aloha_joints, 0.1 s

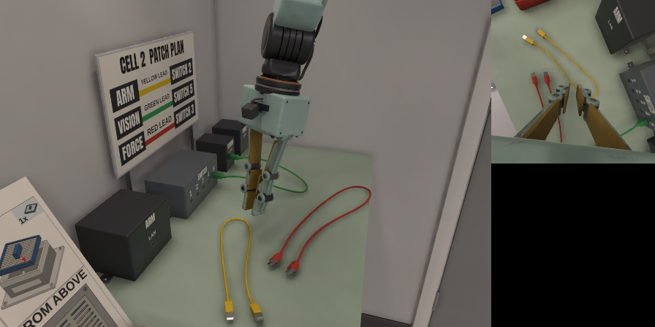R joints 47 40 110 22 34 -124, 566 -476 98, 13 18 -98, 85 -53 2, 18. Torso joints 140. Base. Camera 367 200 525, 28 -86 -43, -95 -31 0
[0.826, 0.705, 1.917, 0.386, 0.600, -2.172, 0.10, 0.140, 0.000, 0.000, 0.000]

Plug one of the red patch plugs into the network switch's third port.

[0.820, 0.688, 1.959, 0.369, 0.629, -2.307, 0.10, 0.140, 0.000, 0.000, 0.001]
